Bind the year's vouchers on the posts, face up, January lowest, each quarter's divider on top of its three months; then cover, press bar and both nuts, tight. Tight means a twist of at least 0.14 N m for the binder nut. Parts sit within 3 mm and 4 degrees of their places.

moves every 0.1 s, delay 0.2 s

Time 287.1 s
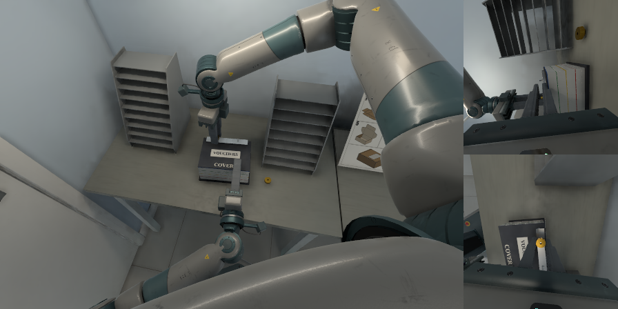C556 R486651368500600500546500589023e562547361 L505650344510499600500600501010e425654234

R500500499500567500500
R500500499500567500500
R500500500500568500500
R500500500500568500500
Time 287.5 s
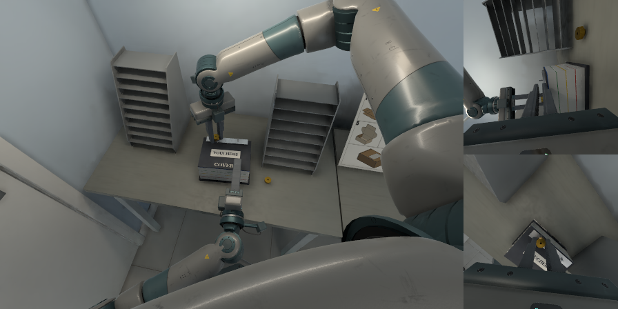C556 R486651368500600500593500538023e562547361 L505650344510499600500600501010e425654235

R500500500500568500500e498501500
R500500500500567500500 Le500498499
R500500500500567500500
R500499500500568500500
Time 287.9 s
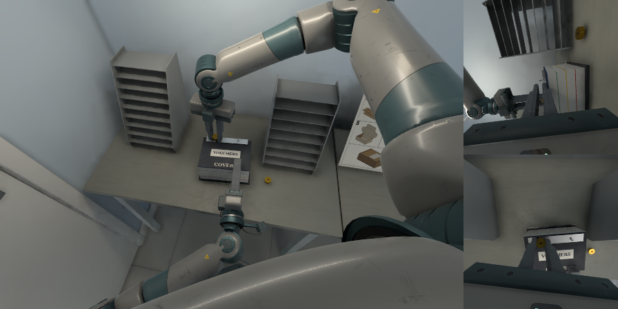C556 R485650368500600500586500449023e562547361 L505650344510499600500600501010e425654235

R501499500500568500500
R501499500500568500500
R501499500500568500500
R501499500500568500500e500501500
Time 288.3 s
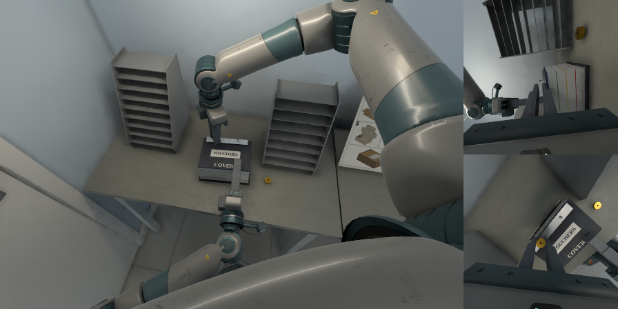C556 R485651368500600500531500405023e562548361 L505651344510499600500600501010e425654234

R501499500500567500500
R501499500500567500500
R502499500500567500500
R502499499500568500500e501501500
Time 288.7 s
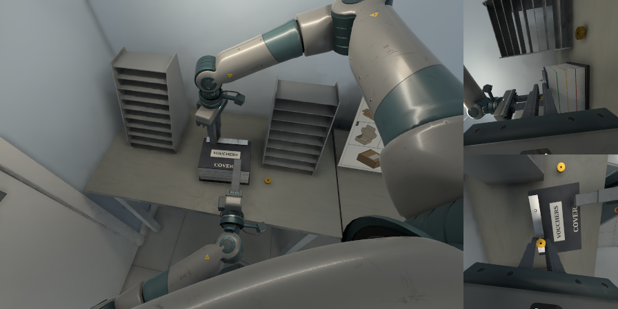C556 R485652368500600500451500413023e563549361 L505651344510499600500600501010e425654234

R502499499500568500500
R502499499500568500500
R502499499500567500500e500502500
R502499499500567500500
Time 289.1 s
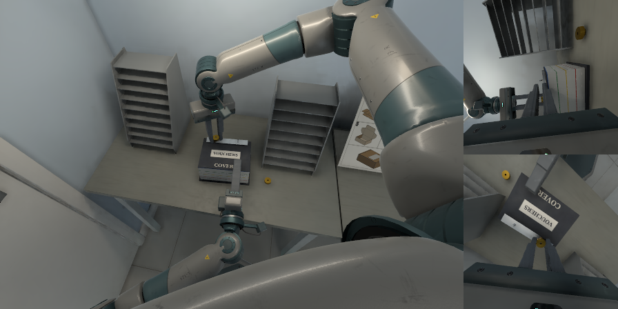C556 R486652369500600500403500477023e563550361 L505651344510499600500600501010e425654234

R501499498500567500500
R501499498500568500500e500502500
R501499498500568500500
R501499498500564500500
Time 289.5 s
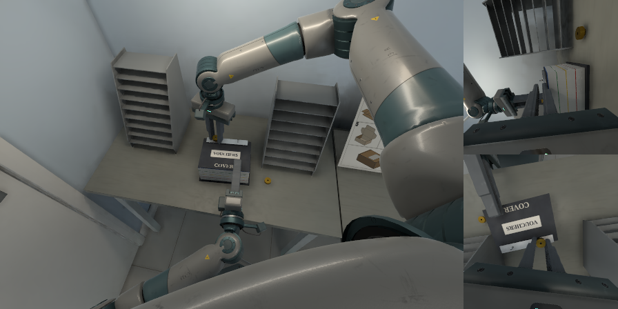C556 R486652369500600500423500563023e564552361 L505651344510499600500600501010e425654234

R501499498500544500500
R500499499500523500500
hold
hold
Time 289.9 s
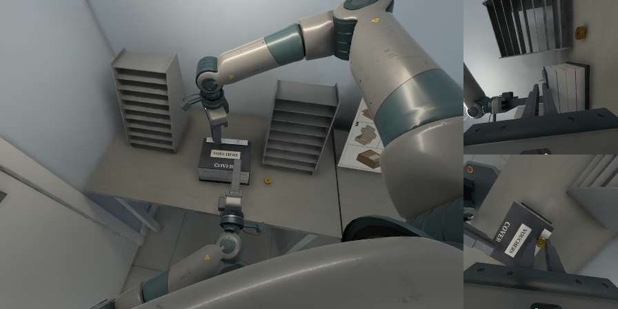C556 R486652368500600500469500595023e564552361 L505651344510499600500600501010e425654234

hold
R500499499500500500515
R500499499500500500512
hold
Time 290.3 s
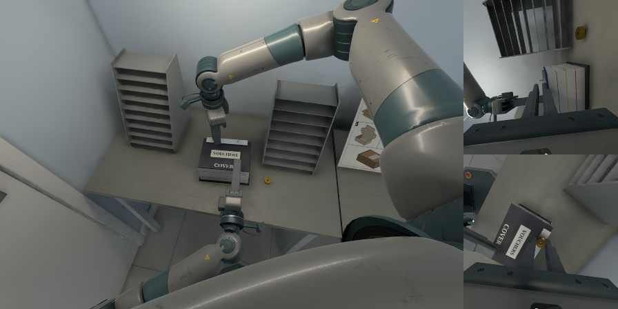C556 R486652368500600500473500596023e564552361 L505651344510499600500600501010e425654234

hold
R500499499500496500500
R500499499500477500500e498497500
R500499499500455500500 Le499503501
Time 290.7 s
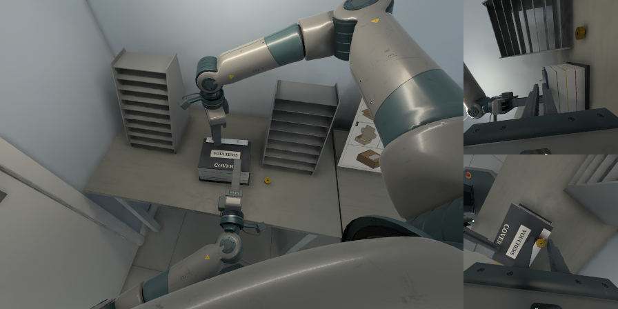C556 R486652368500600500473500596035e564552361 L505651344510499600500600501010e425654234

R499499500500439500500e497497500
R499500499500434500500 Le499506501
R498498500500433500500e497496500
R499500499500433500500 Le499506500
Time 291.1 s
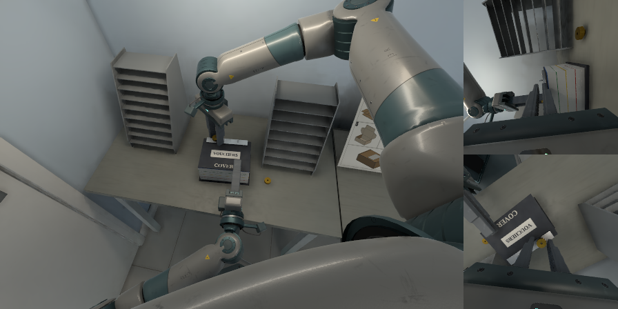C556 R486652368500600500427500569035e564553361 L505652344510499600500600501010e425655234

R498498500500433500500e497495500
R499500499500432500500 Le499505500
R499498499500432500500
R500499499500432500500e498498500
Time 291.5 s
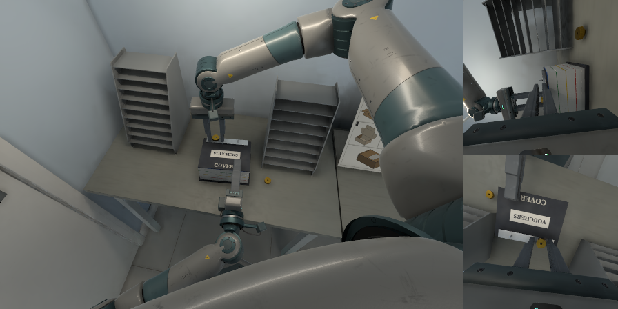C556 R486652368500600500400500494035e563551361 L505651344510499600500600501010e425655234

R499499499500433500500
R499499499500433500500
R499500498500433500500
R500499499500433500500e499498500
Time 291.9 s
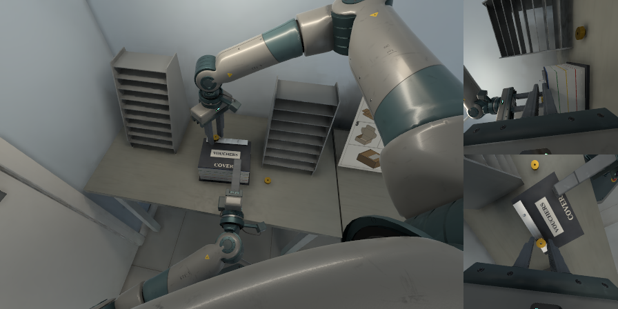C556 R485651368500600500437500423035e562550361 L505651344510499600500600501010e425655234

R500499499500432500500
R500499499500432500500
R500499498500432500500
R501499498500433500500e500498500
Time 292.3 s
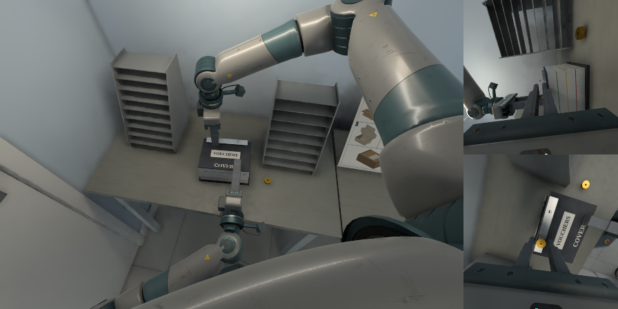C556 R485652368500600500514500401035e562549361 L505651344510499600500600501010e425655234

R501499498500433500500 Le499503500
R501499499500433500500
R500500499500433500500e498499500
R500499500500433500500
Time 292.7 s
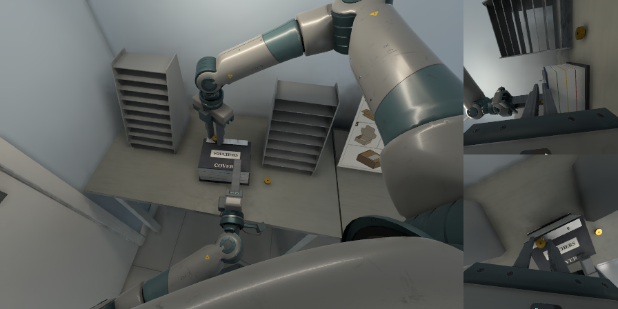C556 R486652368500600500582500443035e562549361 L505651344510499600500600501010e425654234

R500499499500432500500
R501499499500432500500
R501499499500432500500e498499500
R501499499501433499500
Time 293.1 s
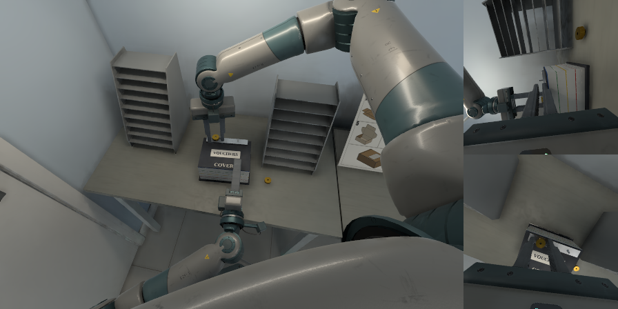C556 R486651368499600500598501521035e562548361 L505650344510499600500600501010e425654234

R500499500501433500500
R500499500500437500500
R500500500500455500500
hold
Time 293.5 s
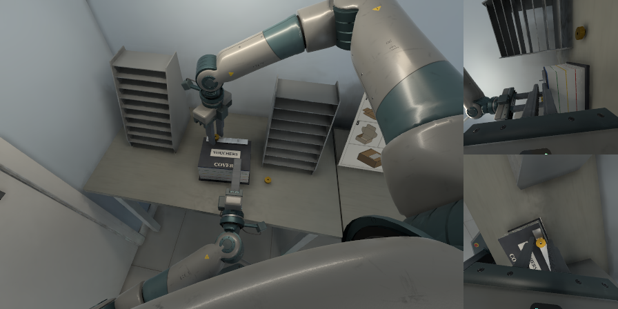C556 R486650368500600500551500586035e563547361 L505650344510499600500600501010e425654234

hold
R500499499500499500495
hold
R500499499500500500495
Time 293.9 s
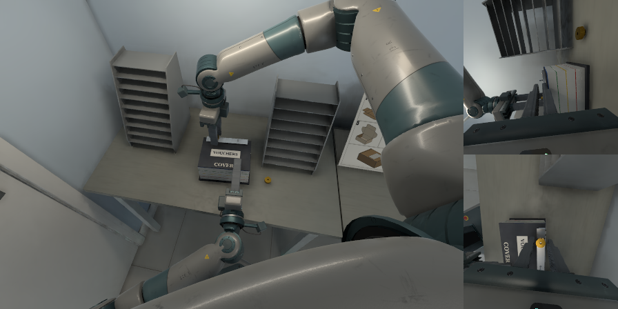C556 R486651368500600500524500597034e563547361 L505650344510499600500600501010e425654234

hold
R500499500500500500495
hold
R500499500500504500500
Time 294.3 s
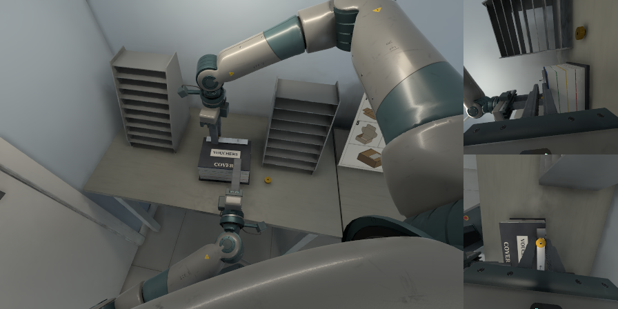C556 R486651368500600500524500597024e563547361 L505650344510499600500600501010e425654234

R500499499500523500500e497498500
R500499499500545500500 Le499497500
R499499499500560499500
R499499499500566499500
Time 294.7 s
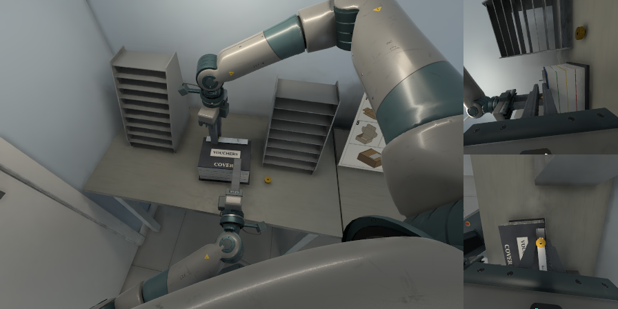C556 R486650368499600500538501592024e563547361 L505650344510499600500600501010e425654234

R499499499500567500500
R499499500501567500500
R500499500500567500500
R500499499500568500500
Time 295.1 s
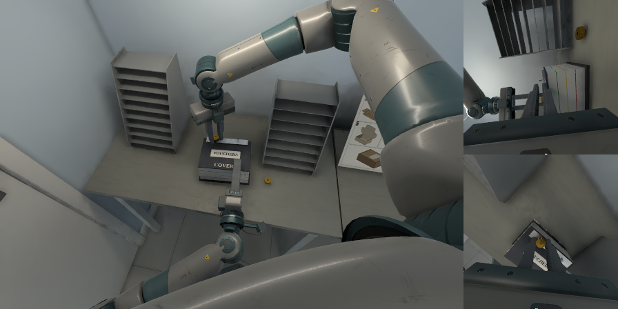C556 R486651368500600500593500538024e562547361 L505651344510499600500600501010e425654234

R500499499500568500505e500501500
R500499499500568500500
R500499499500567500500
R500499499500567500500e499501500
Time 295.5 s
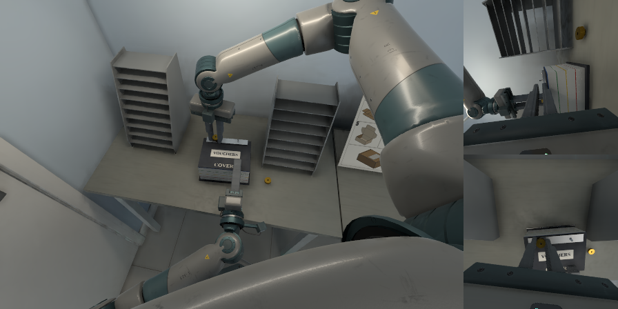C556 R486651368500600500591500458023e562549361 L505651344510499600500600501010e425654234

R500499500500568500500
R500499500500568500500
R500499500500568500500
R500499500500567500500e500501500
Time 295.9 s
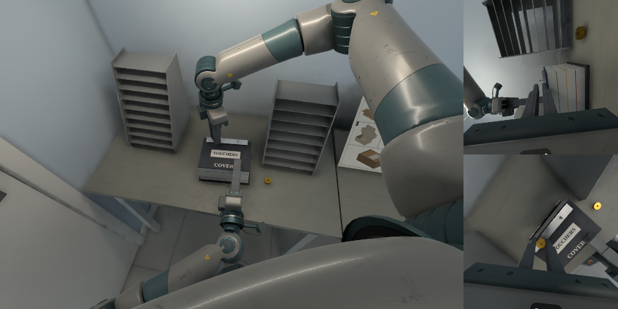C556 R485652368500600500531500405023e562549361 L505651344510499600500600501010e425654234

R500499500500567500500
R500499500500567500500
R501499500500568500500
R501499500500568500500e500501500
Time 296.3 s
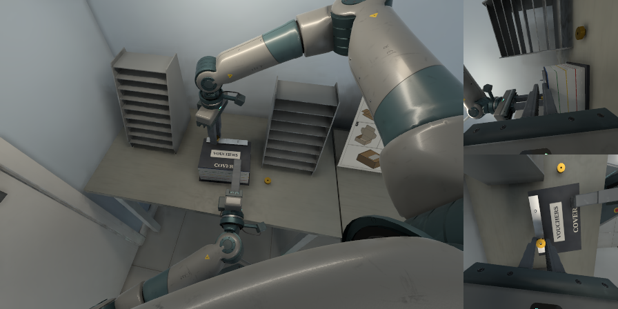C556 R485652368500600500451500413023e563550361 L505651344510499600500600501010e425654234

R501499500500568500500 Le500503500
R501499500500567500500
R501499500500567500500
R501499500500567500500e499501500
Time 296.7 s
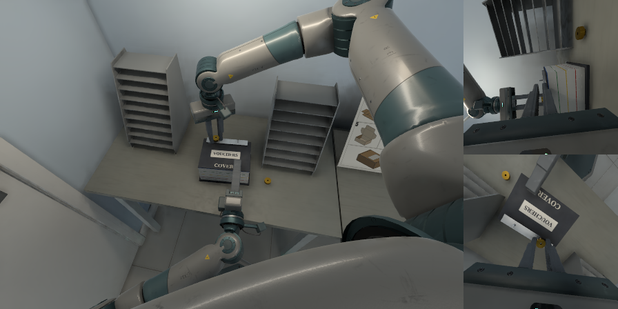C556 R486652369500600500401500487023e563550361 L505651344510499600500600501010e425654234

R501499500500568500500
R501499500500568499500
R501499499500568499500
R501499499500564500500e500502500
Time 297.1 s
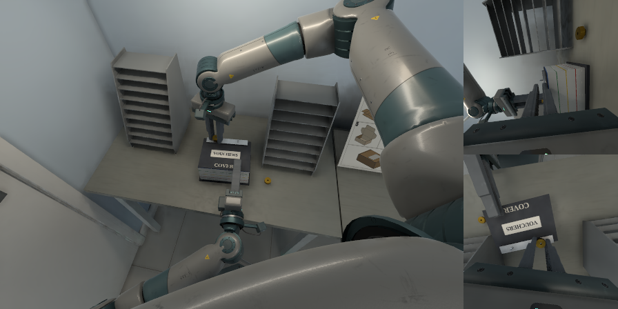C556 R486652369500600500423500563023e564552361 L505651344510499600500600501010e425654234

R501499499500545500500
hold
hold
hold
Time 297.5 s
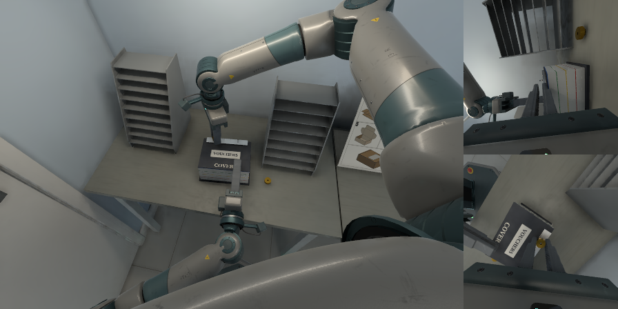C556 R486652368500600500470500595023e564552361 L505651344510499600500600501010e425654234

hold
R501499500500500500515
R501499500500500500512
hold
hold
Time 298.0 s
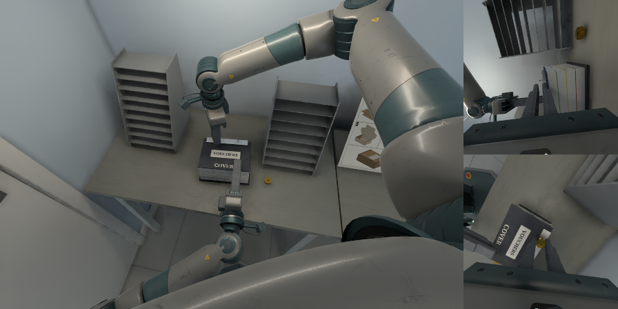C556 R486652368500600500473500596023e564552361 L505651344510499600500600501010e425654234

R499499498500496499500
R499499499500477499500
R499499499500455500500
R500499500500439500500
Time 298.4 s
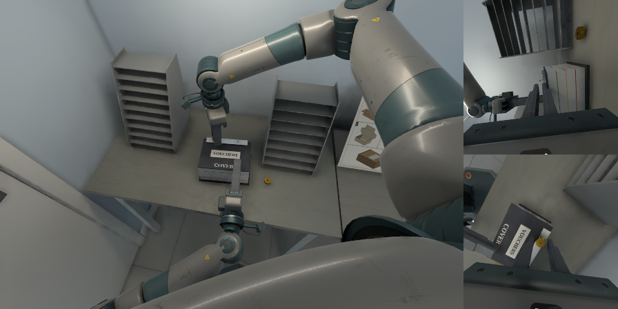C556 R486652369500600500472500596035e564552361 L505651344510499600500600501010e425654234

R500499499500434500500e498497500
R499499499500433500500 Le499503500
R499499499500433500500e497496500
R499500499500433500500 Le499506501
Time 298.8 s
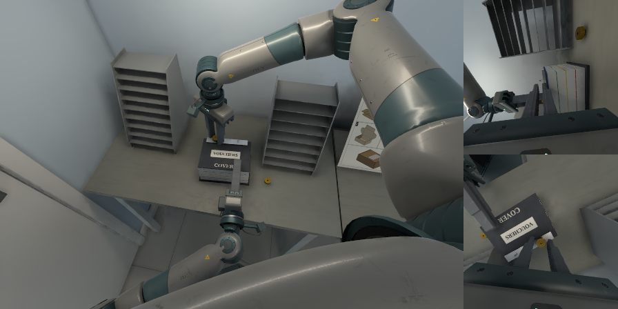C556 R486652369500600500421500561035e564552361 L505652344510499600500600501010e425654234

R499498500501432500500e498496500
R499500499500432500500
R499498499500432500500
R499499499500433500500e498498500
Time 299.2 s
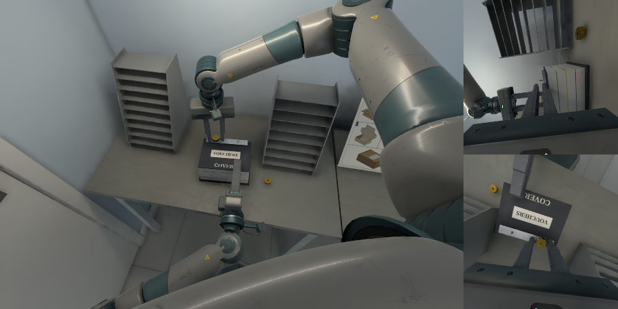C556 R486652368500600500404500474035e563550361 L505651344510499600500600501010e425654234

R499499498500433500500
R499499498500433500500
R500499498500433500500
R500499499500432500500e499499500
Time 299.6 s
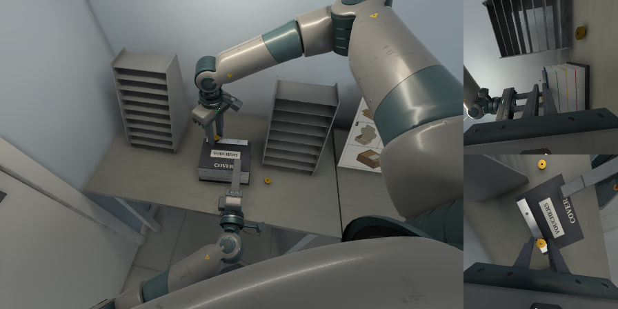C556 R485652368500600500454500411035e562550361 L505651344510499600500600501010e425654234

R501499499500432500500 Le499503500
R500499499500432500500
R500500498500433500500e499499500
R500499499500433500500
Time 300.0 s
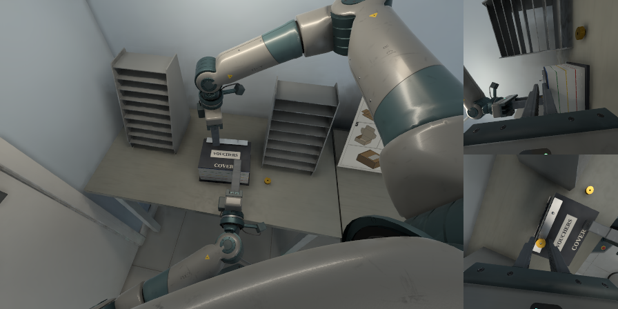C556 R485652368500600500524500403035e562549361 L505651344510499600500600501010e425654234

R501499498500433500500
R501499499500433500500
R501499499500433500500e498498500
R500499499500432499500
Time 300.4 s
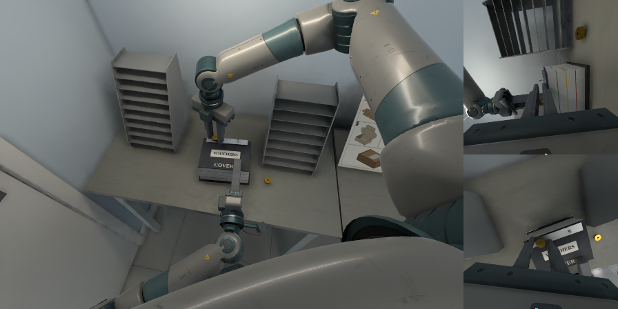C556 R486651368499600500592501460035e563549361 L505651344510499600500600501010e425654234

R500499499500432499500
R500499500500432500500
R501499500500433500500e499499500
R501500500500433500500
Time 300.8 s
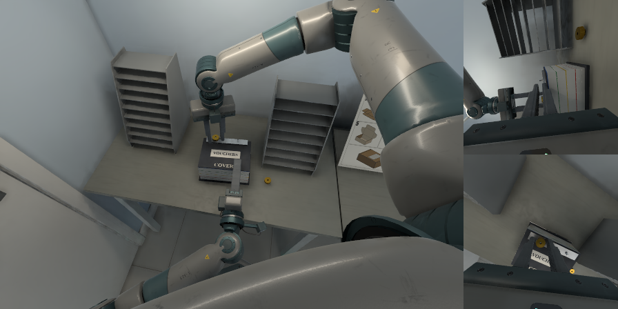C556 R486651368500600500595500531035e562548361 L505651344510499600500600501010e425654234

R500499500501436500500
R500499500501455500500
R500499499
R500499499500493500500
